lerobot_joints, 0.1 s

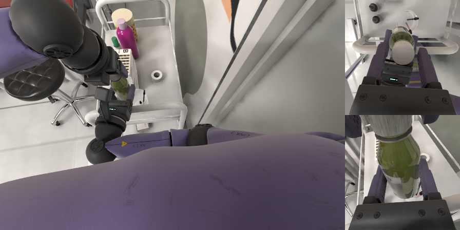R joints 30 -12 -85 79 -56 -101 89, 337 91 899, 95 -25 -17, -25 -97 0, 42. L joints 78 45 -74 132 65 -95 73, 332 92 974, 34 -5 -94, -15 -99 0, 44. Torso joints 368. Camera 97 -7 1264, 35 -6 -93, -17 -99 0
{"right_j1.pos": 29.8, "right_j2.pos": -11.9, "right_j3.pos": -85.5, "right_j4.pos": 79.3, "right_j5.pos": -56.4, "right_j6.pos": -101.4, "right_j7.pos": 88.8, "right_grip.pos": 62, "left_j1.pos": 78.3, "left_j2.pos": 45.0, "left_j3.pos": -74.0, "left_j4.pos": 131.8, "left_j5.pos": 64.7, "left_j6.pos": -95.4, "left_j7.pos": 73.2, "left_grip.pos": 64, "t1.pos": 368.5}

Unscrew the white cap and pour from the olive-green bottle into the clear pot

{"right_j1.pos": 29.8, "right_j2.pos": -11.9, "right_j3.pos": -85.5, "right_j4.pos": 79.3, "right_j5.pos": -56.4, "right_j6.pos": -101.4, "right_j7.pos": 88.8, "right_grip.pos": 47, "left_j1.pos": 78.7, "left_j2.pos": 46.9, "left_j3.pos": -73.5, "left_j4.pos": 130.4, "left_j5.pos": 68.3, "left_j6.pos": -91.8, "left_j7.pos": 60.0, "left_grip.pos": 64, "t1.pos": 368.5}
